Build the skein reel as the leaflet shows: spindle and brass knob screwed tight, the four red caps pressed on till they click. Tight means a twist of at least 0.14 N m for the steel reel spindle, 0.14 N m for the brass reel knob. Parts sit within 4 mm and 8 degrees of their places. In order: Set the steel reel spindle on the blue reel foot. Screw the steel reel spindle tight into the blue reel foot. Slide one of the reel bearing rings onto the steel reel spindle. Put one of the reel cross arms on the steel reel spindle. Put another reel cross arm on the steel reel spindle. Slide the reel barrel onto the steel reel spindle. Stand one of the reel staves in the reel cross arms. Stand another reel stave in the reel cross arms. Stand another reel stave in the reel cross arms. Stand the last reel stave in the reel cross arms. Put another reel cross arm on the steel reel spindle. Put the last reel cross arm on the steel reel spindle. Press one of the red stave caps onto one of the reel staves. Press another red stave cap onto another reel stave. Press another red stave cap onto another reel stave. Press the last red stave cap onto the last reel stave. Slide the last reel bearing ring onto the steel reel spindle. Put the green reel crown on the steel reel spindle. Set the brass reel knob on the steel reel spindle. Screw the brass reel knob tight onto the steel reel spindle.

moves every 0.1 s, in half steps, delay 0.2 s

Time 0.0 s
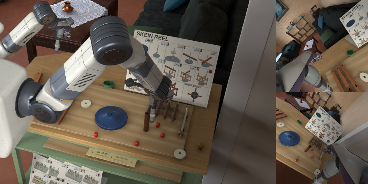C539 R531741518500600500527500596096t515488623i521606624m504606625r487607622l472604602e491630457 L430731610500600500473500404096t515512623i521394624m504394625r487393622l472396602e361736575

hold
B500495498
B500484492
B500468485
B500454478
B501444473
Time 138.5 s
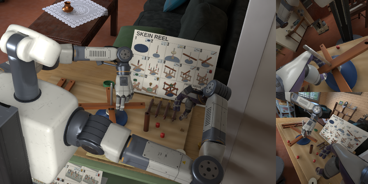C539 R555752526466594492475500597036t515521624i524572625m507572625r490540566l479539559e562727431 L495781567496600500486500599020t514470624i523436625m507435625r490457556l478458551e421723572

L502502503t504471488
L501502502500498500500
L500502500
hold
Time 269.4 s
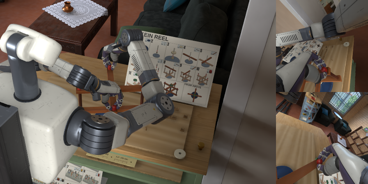C539 R484752600497600500430498572015t515531624i524563625m506561625r490543556l478542551e532739516 L490753533513599507413515452015t515468624i524438625m506439625r490457556l478458551e407730577

Rt500494500i499505500m500506500r500499505l500499504 Lt500507500i500494500m500493500r500502506l500501504
Rr500497505l501498504 Lm500499500r500501504l500501503
Rr500497504l501499504 Ll501501505
Rr500498503l501499504 Lr500500502
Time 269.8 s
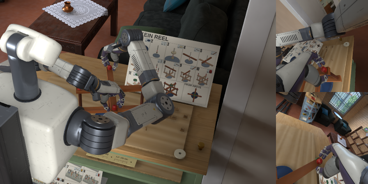C539 R484752600497600500430498572032t515523624i524571625m506570625r490541561l478540555e532739516 L491753533513599507413515452033t515477624i524429625m506429625r490460561l478460555e407730577

R502490499r500500502 L500492500r500500502l501500504
R501472497r500500502 L500476500r500500502l500500502
R512456484499500503500 L491462505497498502500r500500502
R526452460495500507500r500501501 L479460512489496501500i499500500r500500502
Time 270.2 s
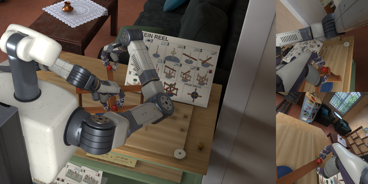C539 R484750600497600500430498572032t515523624i523570625m507570625r490540565l479539559e533738517 L491751533513599507413515452033t515477624i524429625m506430625r490460564l479461559e408729577

R543460434492502509500 L456462523480494502500r500500502e447472523
R555474414490500510500 L431462537476492502500e411464530
R564490402490500510500 L409464550474492503500e382476528
R569502399490500510500 L399470553476494502500e368504520
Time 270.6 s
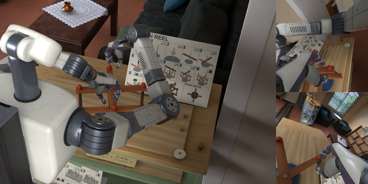C539 R491742588492600496431497572032t515523624i523570625m507570625r490540566l479539559e540737510 L482743537511599497415508448033t515477624i523429625m506430625r490460566l479461560e399723581

R573516401489500509500 L395482555479498500500e359518507
R575520405491500508500 L396490559481500499500e353526492
R577522408491500508500 L397496566483500498500e348532476
R577528405491498508500 L397502566486500499500e350530463
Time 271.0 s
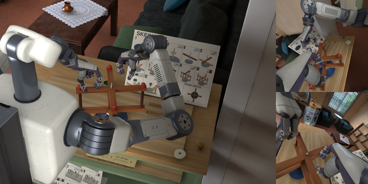C539 R505744569486599490431497573032t515523624i523570625m506570625r490540566l479539559e551742493 L462739547512598483417500445033t515477624i523429625m506430625r490460566l479461560e371726583

R579536409491498508500 L400506566489502497500
R583542411491498508500 L404512566492504498500
R583548416491500508500 L409518570494504497500
R583550419491500508500 L411524574494506497500
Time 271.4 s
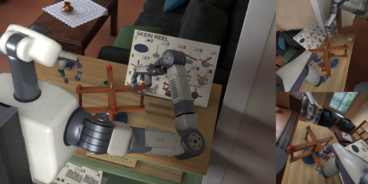C539 R520750550481597485431497572032t515523624i523570625m507570625r490541566l479539559e558745472 L442739560514596475416498446033t515477624i523429625m506430625r490460566l479461560e342730573

R580550422491500508500 L415530576495506496500
R581554428491498508500 L419534580498506497500
R581560431491498508500 L424536580498506497500
R580568434491498505500e503482436 L428536580499506498500
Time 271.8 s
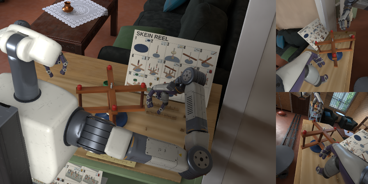C539 R536760534476595480431498572032t515523624i523570625m507570625r490541566l479539559e561743453 L425745574515594471414498449033t515477624i523429625m506430625r490460566l479461560e321729560

R576574439491500505500 L438530570501504497500
R572580445491500505500 L454524552501504497500
R567588453491498505500 L472516532
R561594461491498505500 L488508516
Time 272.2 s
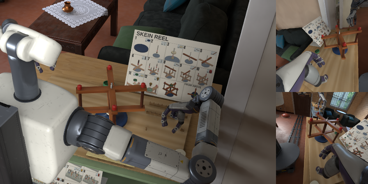C539 R551774522471592475431499572032t515523624i523570625m507570625r490540566l479539559e561741442 L413751588517594470412500452033t515477624i523429625m506430625r490460566l479461560e314727553

R542588474
R524570486
R510544494
R504518500
